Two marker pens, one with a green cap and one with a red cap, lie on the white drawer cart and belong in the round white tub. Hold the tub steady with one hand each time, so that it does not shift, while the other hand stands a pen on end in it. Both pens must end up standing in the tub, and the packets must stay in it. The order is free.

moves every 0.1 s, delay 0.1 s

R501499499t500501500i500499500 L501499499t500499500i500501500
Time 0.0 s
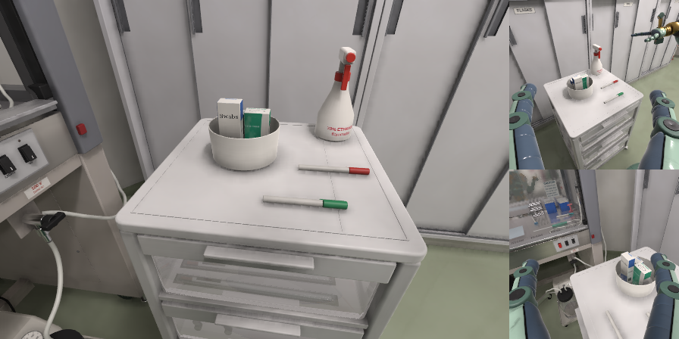C532 R530485315414514549551507586083t500451596i500549597e570526251 L433469270566513574573508433083t500550596i500451597e413518209

R503504503498501501500t500509500i500488500 L503502503t500490500i500512500
R506512509494503502500t500512500 L508506510499499499500t500488500
R509518513485509505500t500511500i500489500 L513511520496497497500t500489500i500511500
R511521515473515509500t500508499i500490499 L518515527492495495500t500492499i500510499
R512522516465519511500t500507500i500489500 L522518531487492492500t500494500i500511500
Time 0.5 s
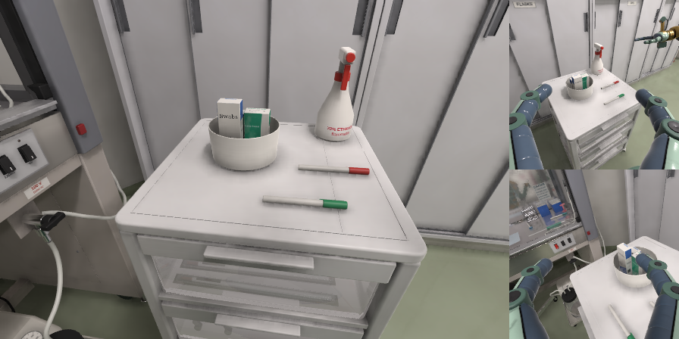C532 R533491319418517555557524578063t500463597i500537597e569526249 L436473277565514575575503434063t500537597i500463597e415520210

R512521516461521512500t500506500i500489500 L523519534483489489500t500495500i500511500
R511521516460522513500t500506500i500488500 L523519535480487487500t500495500i500512500e509503524
R511521517460522513500t500506500i500493500 L523519535479487486500t500494500i500512500e512503529
R511521517460522513500t500507500i500495500 L523519535479487486500t500493500i500507500e514502531
R511521516460522513500t500507500i500496500 L523519534479486487500t500492500i500505500e517501533
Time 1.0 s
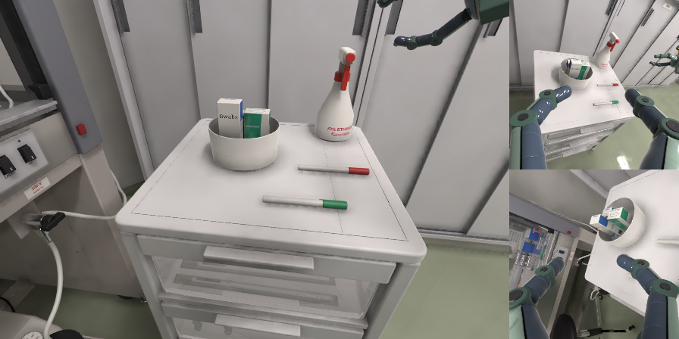C532 R539504329434543562564575516039t500472597i500522597e576520249 L449484295553528580583466457038t500529596i500479597e419521221

R511521516459522513500t500504500 L523519534479486487500t500491500i500504500
R511521517459522513500t500505500 L523519535479486486500t500495499i500510497
R511521518460523513500t500505499i500491498 L522519535479486486500t500481493i500529485
R511520517460523512500t500514496i500480492 L522519534479487486500t500493498i500510497
R511521517460522512500t500501500i500501500 L522519534480487486500t500481492i500520488
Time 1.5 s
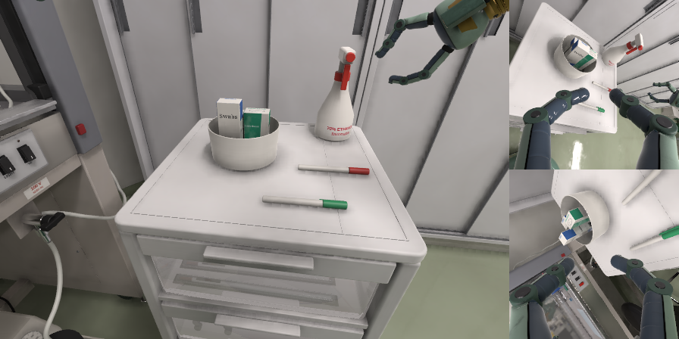C533 R545518338442569543535569436024t500481596i500516596e583514262 L461497314542548577577436498004t500513594i500498591e430522238

R511521517460522513500 L522518534480487486500t500506503i500483507e530491530
R512521517461521513500 L523518534479487487500e529487529
R512522517463520512500 L523519535479487487500e518480528
R511521516472515508500 L522519535479487486500t500504502e508473527
R509518513484509505500 L521519535480487486500e507467527
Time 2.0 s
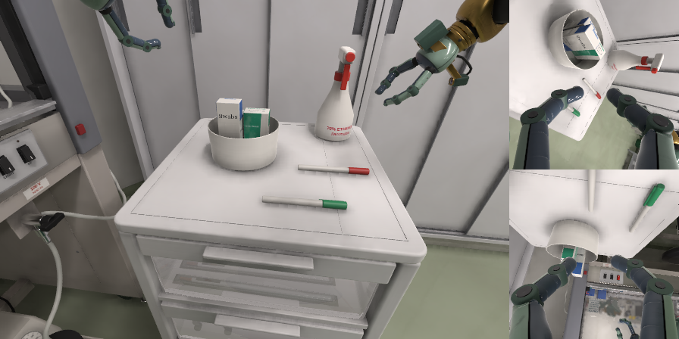C533 R551530347436576513492510401026t500481596i500518597e584507278 L473508333539566564554427542019t500515596i500486596e443516253

R507511508493504502500 L521518533483488489500e512465526
R503504503 L521517532486491492500e518463524
L517515526491494494500e520467521
L512511519496497497500e519474514
L506507510499499499500e513483509
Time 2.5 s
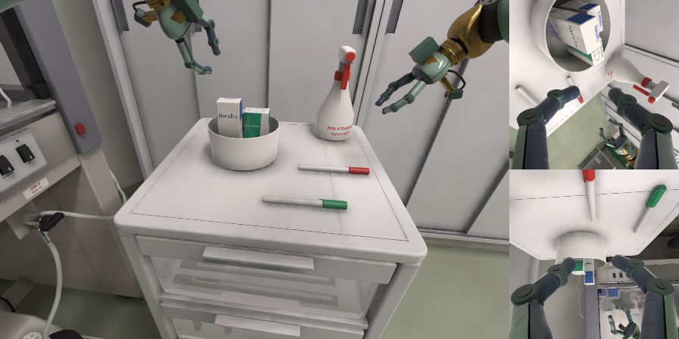C533 R553534351434575509487500401027t500481596i500519597e582505283 L484517350541574553534434567021t500516597i500484597e450498266

L502502503
hold
hold
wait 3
R499498497 L499499496
L499498496
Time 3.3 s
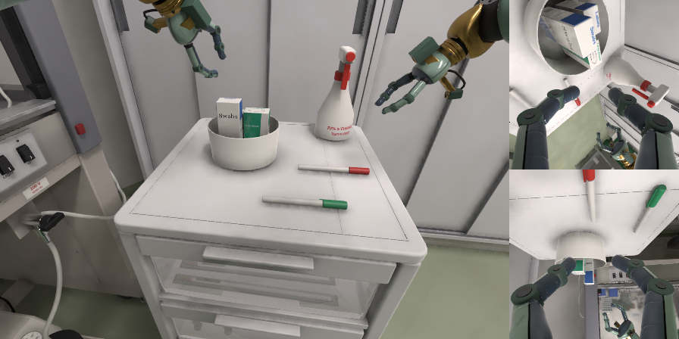C533 R553534351434575509487500401027t500481596i500519597e582505283 L485518352541574553533434567021t500516597i500484597e453494268

hold
hold
hold
R500500499 L500501498
R500505499e501502502 L500506498e497503502
R500513498e503508502 L500514498e493510503
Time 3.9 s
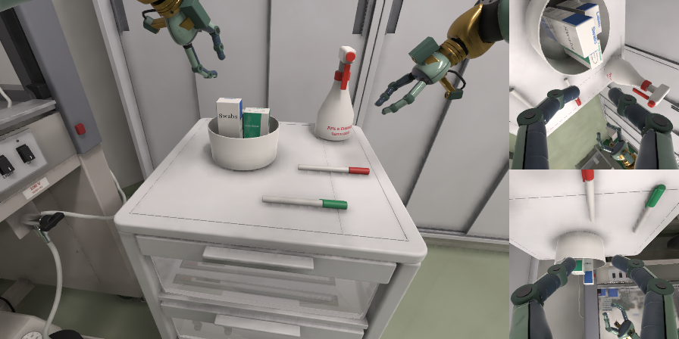C533 R553535350434575509487500401027t500481596i500519597e582505283 L485519352541574553533434567021t500516597i500484597e453495268

R499521498e503513502 L499521498e492517503
R500526499e501515502 L500526498e493519503
R500523499e501516502 L500523498e494518503
R500520498e500517502 L500520498e495518503
R500517498499500500500e500516502 L500517498e495518503
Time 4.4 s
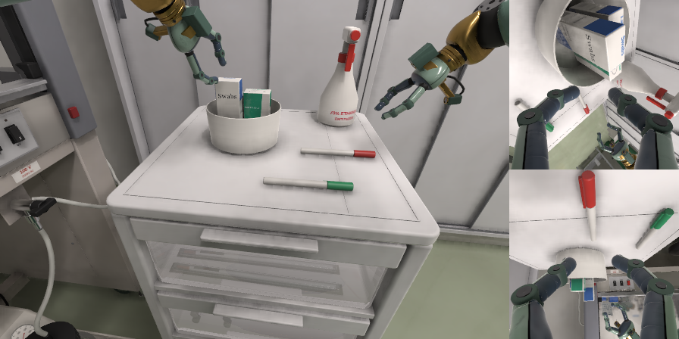C533 R554536349434575509486500401027t500481596i500519597e584501282 L486520351542574552534434567021t500516597i500484597e448493268

R500518499e500516502 L500517498e495518503
R500519499500500500500e500517502 L500518498e494517503
R500515498e501517501 L500515498e493515504
R500508498e501513501 L500508498e494510504
Re501504501 L500501498
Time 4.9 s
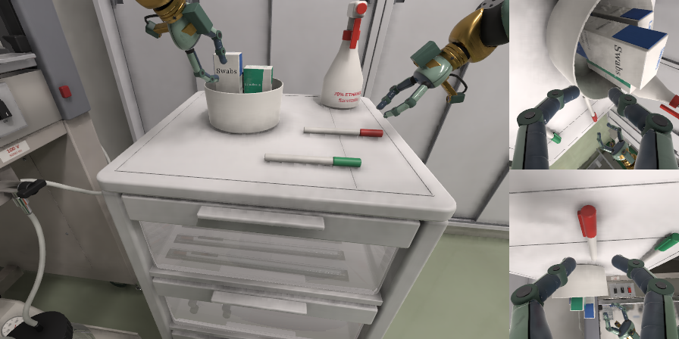C532 R555535351434575509486499401027t500481596i500519597e586499284 L486519352541574552533434567021t500516597i500484597e445491271

R499498499
hold
hold
hold
R494503500501501500500 L501507501
R487507501 L503515504500499500500
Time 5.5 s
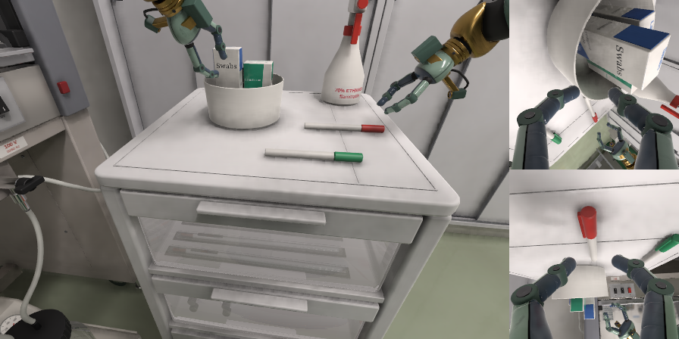C532 R555531351434575508488499401027t500481596i500519597e587497284 L487515352541574553533434568021t500516597i500484597e445489270

R482511502 L503520503
R481514503 L502521501
R484515502501501501500 L501517499
R489514501t500505500i500495500 L500510499t500494500i500505500
R494510500500500500500 L500504498
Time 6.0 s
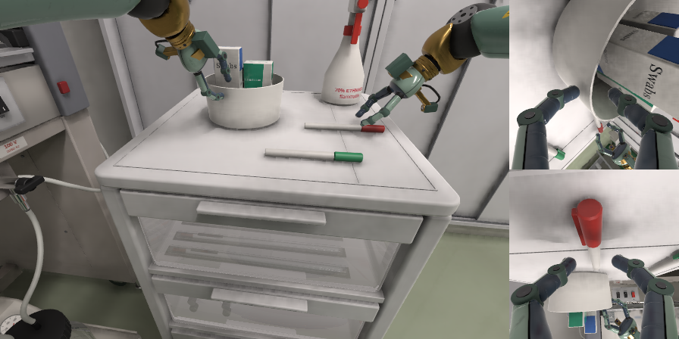C532 R547538353434574509486500401027t500481596i500519597e585499286 L488525354540574553532434568021t500516597i500484597e450492270

R497506499t500505500i500495500 Lt500494500
R499503499t500505500i500495500 Lt500494500i500505500
Rt500505500i500495500 L499499498t500494500i500505500
Rt500505500i500495500 Lt500499499i500505500
Rt500505500i500494500 Lt500501499i500505500
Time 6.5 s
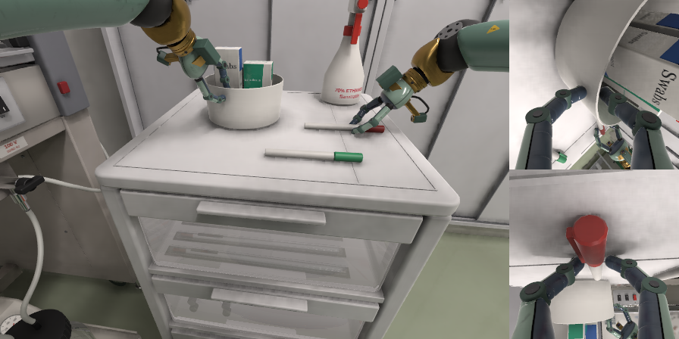C532 R545542353434574509486500401014t500488596i500513597e584500287 L488527354540574553532434568007t500508597i500490597e450492270

Rt500505500i500494500 Lt500498499i500501499
Rt500502499i500496499 Lt500494499i500504498
Rt500503498i500495497
Lt500496499
Rt500507497i500489495
Rt500512494i500482491
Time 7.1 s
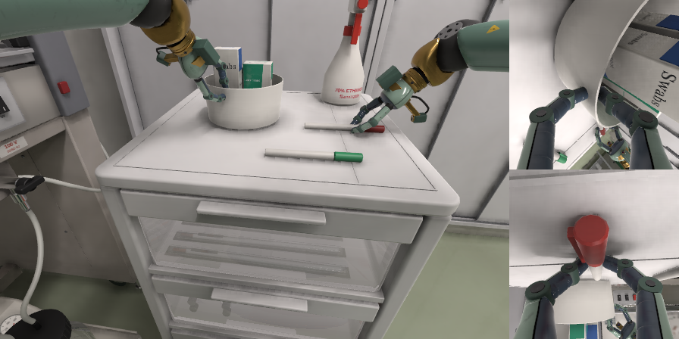C532 R545542353434574509486500401009t500491596i500511597e584500287 L488527354540575553532434568003t500507597i500492596e451492270

R499495498501500499500t500516491i500477487
R497488498502498499500i500478488
R493480498507493497500t500511495i500485493
R489474499513486493500t500507498i500491497
R485472499519479490500
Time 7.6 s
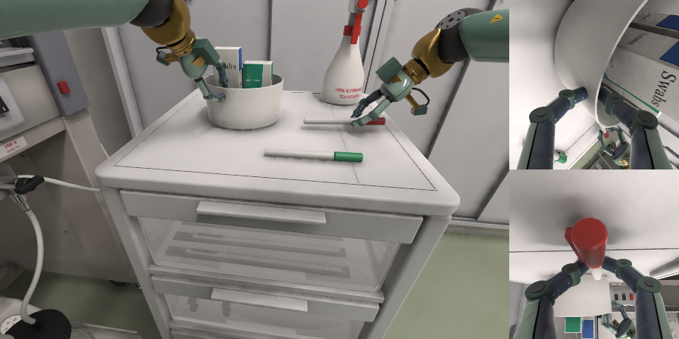C532 R544537353435575510491505401006t500492596i500509596e585498287 L488527354540575553532434568004t500507597i500492596e450492270

R482473499524474488500t500507497
R480474498526473487500i500490496
R480475498526472487500
R480476499526472487500
R479476499526472487500
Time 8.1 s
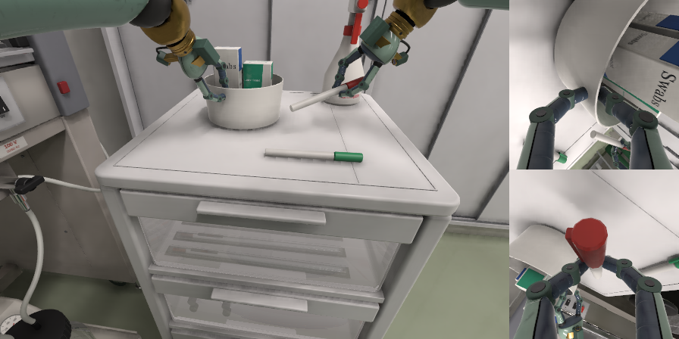C532 R534524353447583517539542418007t500491596i500510596e586493289 L488527354540575553532434568003t500507597i500492596e450492270

R478477499526472487500 Lt500496498i500503499
R478477499526472487500
R478478498526472487500
R477478498526472487500
R477479499526472486500
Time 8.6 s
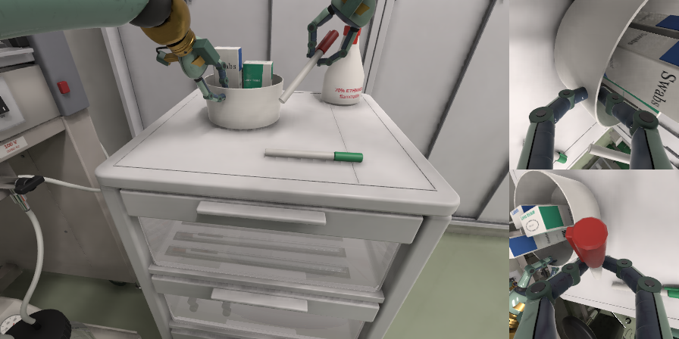C532 R523512353455583532581554476007t500491596i500510596e585487294 L488527354540575553532434568003t500506596i500492596e450492270

R477479500527472486500
R477480500526472487500
R476482501526472487500
R474486503525473487500
R471490506523475488500
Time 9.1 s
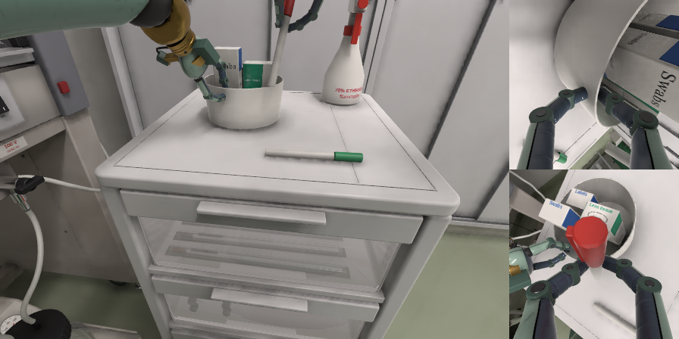C532 R510502354453575548586527543007t500492596i500510596e583479300 L488527354540575553532434568003t500506596i500492597e451492270

R472495507518480491500
R476498506511488495500
R484499504505495498500
R493499501
hold
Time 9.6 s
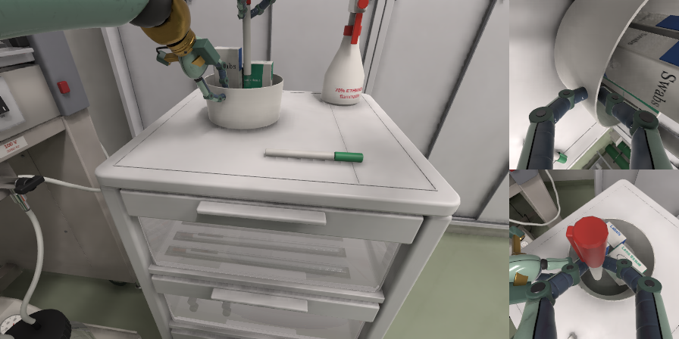C532 R497499358448568553571499570007t500492596i500510596e576465308 L488527354540575553532434568003t500506596i500492597e451492270

hold
hold
hold
R501498499
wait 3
R499510497
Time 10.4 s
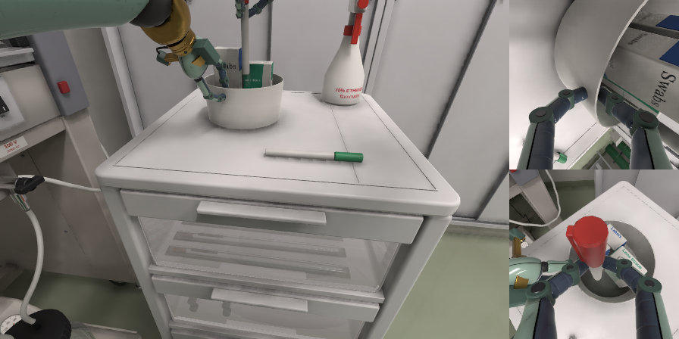C532 R497499358448567553571499570007t500492596i500510596e576465308 L488527354540575553532434568003t500506596i500492597e451492270

R498521497499500500500
R498530497
R499535498
R500534498
R500529498
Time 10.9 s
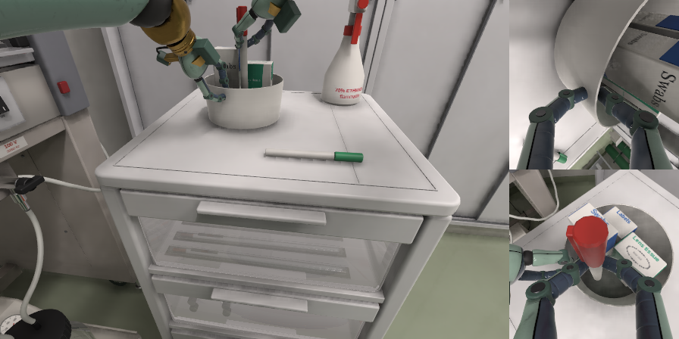C532 R496511358448568552571500570007t500492596i500510596e574465310 L488527354540575553532434568003t500506596i500492597e451492270

R500520498
R500512499
R500505499
hold
Rt500509496i500487495
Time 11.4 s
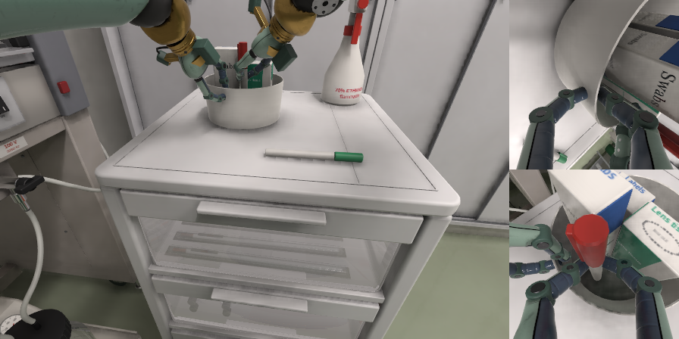C532 R496521358448568552571500570007t500492596i500510596e571465312 L488527354540575553532434568004t500506596i500492597e451492270

Rt500510495i500485493
R500499499t500512494i500483492
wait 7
Rt500511495
Rt500505498i500492497
Rt500499500i500500501
Rt500498500i500502500
Rt500496500i500504500
hold
Ri500503500
Rt500497500
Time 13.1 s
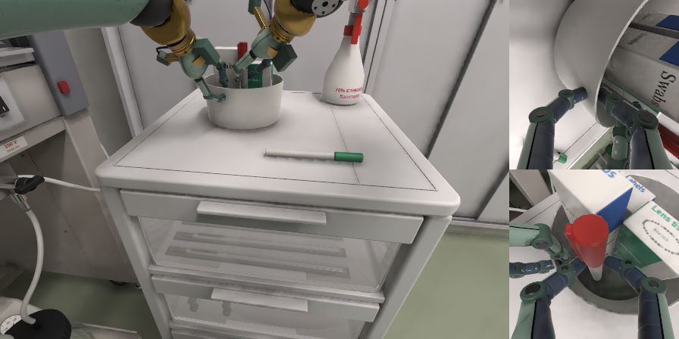C532 R496521358448568552571500570015t500487596i500514597e571465312 L488527354540575553532434568004t500506596i500492597e451492270

hold
R503496496499502500500i500501500
R508493492497504501500t500499500
R512491488493508504500
R515492485487515507500
R517495484480523510500
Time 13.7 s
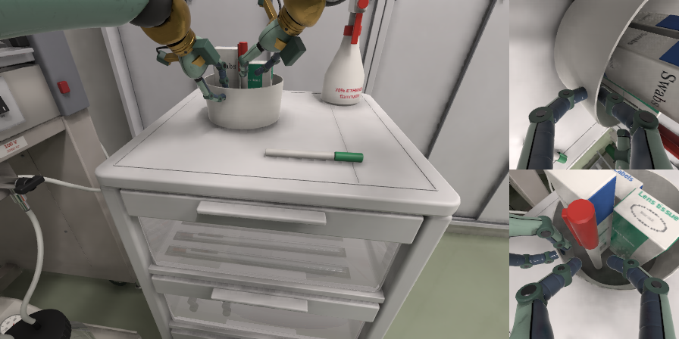C532 R500519354450570551577508563019t500485596i500515597e575468309 L488527354540575553532434568004t500506596i500492597e451492270

R519498483475528513500t500498500i500502500
R520501483472531514500t500496500i500504500
R521503482471532515500
R521504483471532515500
R521505483471532514500e509521480
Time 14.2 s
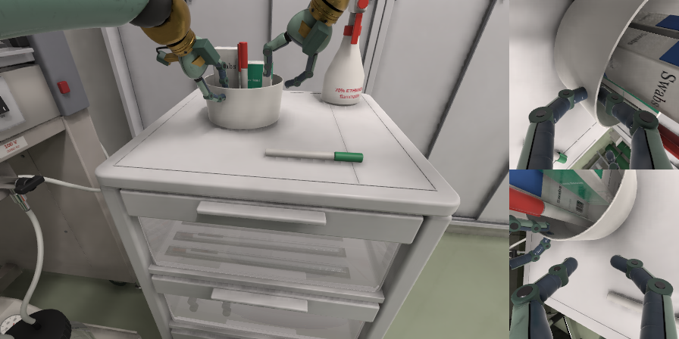C532 R511520346456581539588547502026t500481596i500518597e584480298 L488527354540575553532434568004t500506596i500492597e451492270

R521506483471532514500e508519479
R521506483472532514500e507520477
R521506483472532514500e506520476
R521507484471532515500e504519476
R521507484471532515500
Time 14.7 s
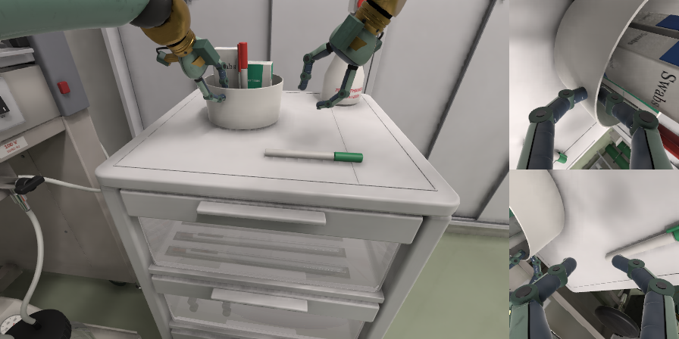C532 R522524337452585520553547430027t500481596i500519597e588492286 L488527354540575553532434568003t500506596i500492596e451492270

R521507483472532514500
R521508483473531513500
R521509484474529513500
R518509485480522510500
R515510487488513506500
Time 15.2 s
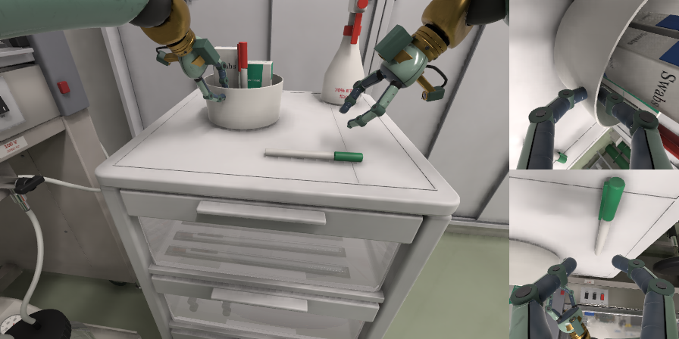C532 R533528329438578510495508400027t500481596i500519597e589502270 L488526354540575553532434568004t500506596i500492597e450492271

R510508491495506503500
R504504496498502501500
hold
R500499499
hold
R496501499
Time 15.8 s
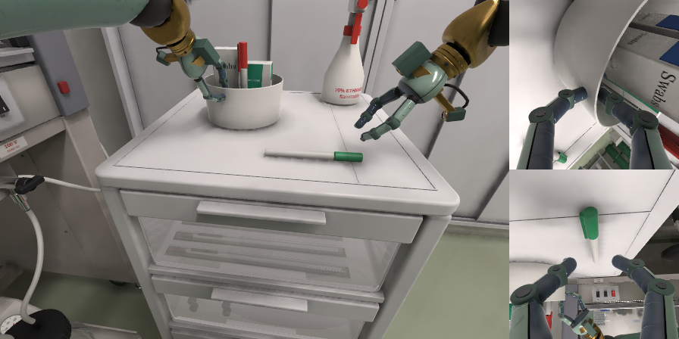C532 R537531326436577509486500401027t500481596i500519597e589504264 L488526354540575553532434568004t500506596i500492597e451492271

R489505501
R484509502501500501500
R480513502
R482515502
R487515502i500499500
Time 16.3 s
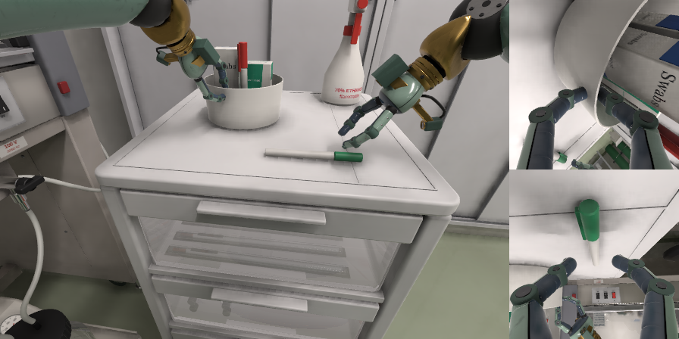C532 R530535327436576509486500401027t500481596i500519597e588505267 L488526354540575553532434568004t500506596i500492597e450492271

R492512500t500504500i500495500
R495509499
R498505499t500504500i500495500
Rt500504500i500495500
Rt500504500i500495500
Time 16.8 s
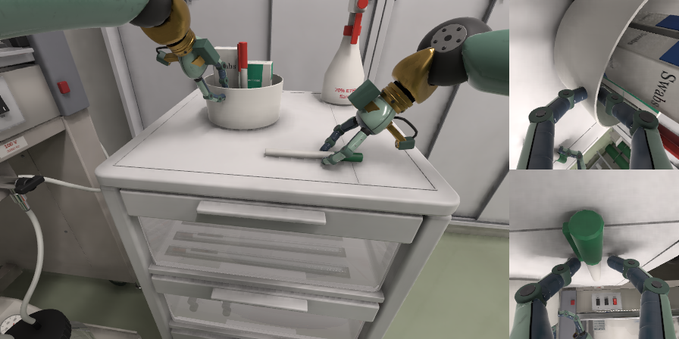C532 R526541328436576509486500401019t500485596i500515597e586507269 L488526354540575553532434568004t500506596i500492597e451492271

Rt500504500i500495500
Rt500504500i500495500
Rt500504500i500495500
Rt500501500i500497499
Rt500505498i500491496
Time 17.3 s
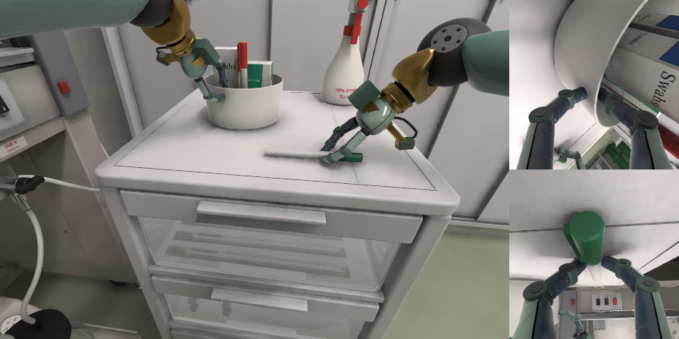C532 R526541328436576509486500401009t500489597i500510597e586507269 L488526354540575553532434568004t500506596i500492597e451492271

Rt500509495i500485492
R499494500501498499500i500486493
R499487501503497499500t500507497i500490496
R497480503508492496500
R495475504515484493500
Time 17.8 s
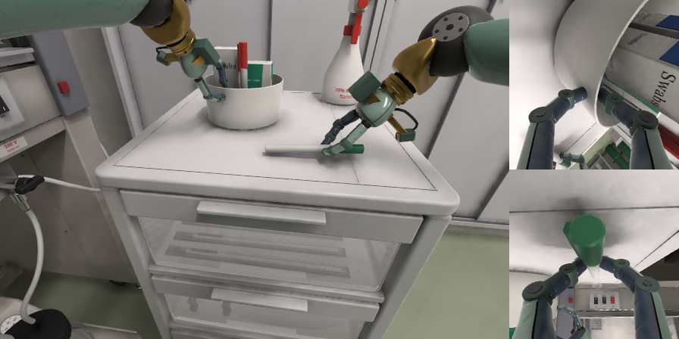C532 R526538328436577509490504401007t500490596i500508596e586506270 L488526354540575553532434568004t500506596i500492597e451492270

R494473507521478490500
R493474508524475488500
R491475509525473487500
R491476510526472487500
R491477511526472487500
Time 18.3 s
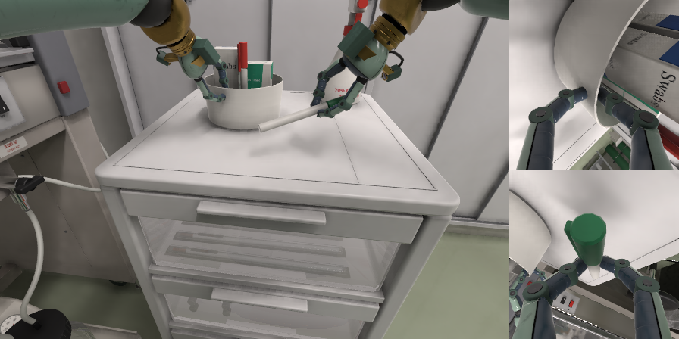C532 R522525333447583517536540416007t500490596i500508596e588499279 L488526354540575553532434568004t500506596i500492597e451492271

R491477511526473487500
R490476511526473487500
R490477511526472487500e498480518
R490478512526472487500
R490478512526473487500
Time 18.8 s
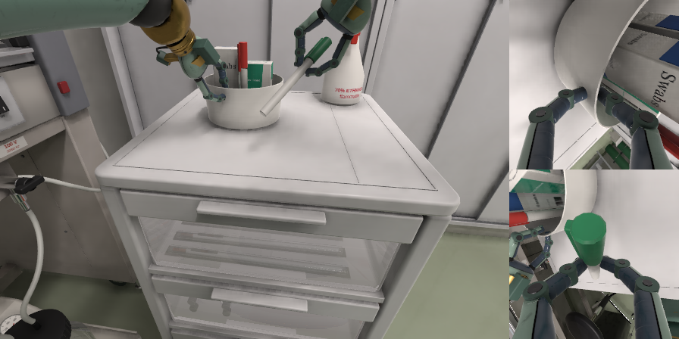C532 R517513340455583533579554471007t500490596i500508597e587490289 L488526354540575553532434568004t500506596i500492597e450492270

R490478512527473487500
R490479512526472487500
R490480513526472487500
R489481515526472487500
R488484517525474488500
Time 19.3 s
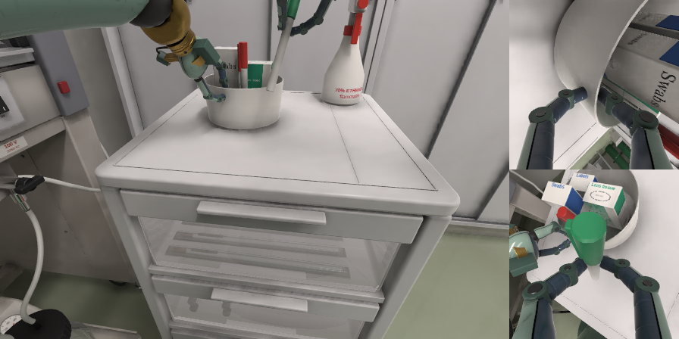C532 R512502348453574548587531538007t500490596i500508597e585484295 L488527354540575553532434568004t500506596i500492597e451492270

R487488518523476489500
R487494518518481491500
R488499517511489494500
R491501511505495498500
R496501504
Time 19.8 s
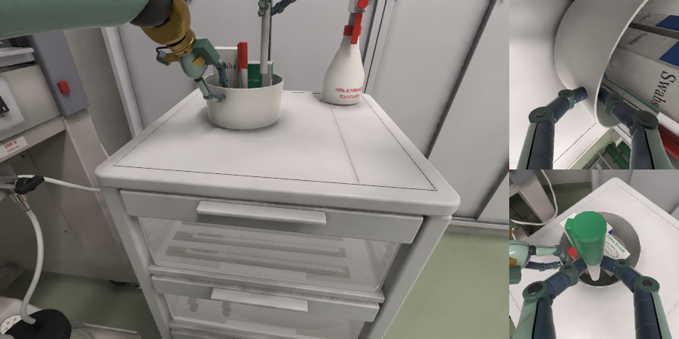C532 R505499358447566554572500570007t500490596i500508597e582476301 L488527354540575553532434568004t500506596i500492597e451492270

hold
hold
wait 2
R500509498500499498500
R500520499500498497500
R500529499
